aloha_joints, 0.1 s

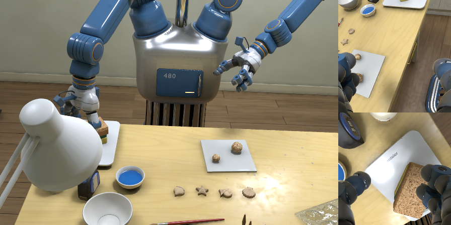R joints -14 66 -52 60 27 54 110, 644 -292 135, 15 -10 -98, -68 -73 -3, 59, tips 0 -41 116, 15 40 117, -15 40 117. L joints 77 47 65 132 -20 11 8, 420 145 184, 42 -72 -56, -90 -41 -15, 95, tips 0 60 116, 15 -56 118, -16 -59 118. Torso joints 301. Camera 1486 -80 754, -83 3 -56, 0 100 5
[1.338, 0.823, 1.141, 2.309, -0.340, 0.198, 0.142, 0.83, 0.000, 0.060, 0.116, 0.015, -0.056, 0.118, -0.016, -0.059, 0.118, -0.245, 1.154, -0.899, 1.051, 0.476, 0.935, 1.923, 0.51, 0.000, -0.041, 0.116, 0.015, 0.040, 0.117, -0.015, 0.040, 0.117, 0.301]

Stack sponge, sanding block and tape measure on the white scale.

[1.338, 0.823, 1.141, 2.309, -0.340, 0.198, 0.142, 0.83, 0.000, 0.059, 0.116, 0.015, -0.057, 0.117, -0.016, -0.059, 0.118, -0.290, 1.166, -0.906, 1.084, 0.450, 0.818, 1.872, 0.43, 0.000, -0.034, 0.115, 0.015, 0.034, 0.116, -0.015, 0.034, 0.116, 0.301]
